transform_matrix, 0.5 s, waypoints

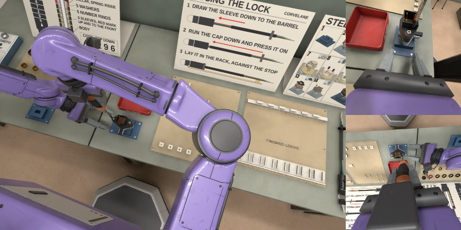R 386 71 246, 0 0 -100, -21 98 0, 30. L 392 112 34, 6 -76 -64, -100 -8 0, 50. Base. Camera 218 -217 787, 34 13 -93, 34 -94 0
right matrix: -0.977 -0.212 0.005 0.386 -0.212 0.977 -0.003 0.071 -0.004 -0.004 -1.000 0.246; gripper: 0.030
left matrix: 0.047 -0.997 0.061 0.392 -0.640 -0.077 -0.765 0.112 0.767 -0.003 -0.642 0.034; gripper: 0.050
base: 0.000 0.000 0.000

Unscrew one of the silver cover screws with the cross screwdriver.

right matrix: -0.516 0.857 0.000 0.375 0.857 0.516 -0.006 0.069 -0.005 -0.003 -1.000 0.251; gripper: 0.000
left matrix: 0.048 -0.997 0.061 0.392 -0.646 -0.078 -0.759 0.113 0.762 -0.003 -0.648 0.034
base: 0.001 0.000 0.001
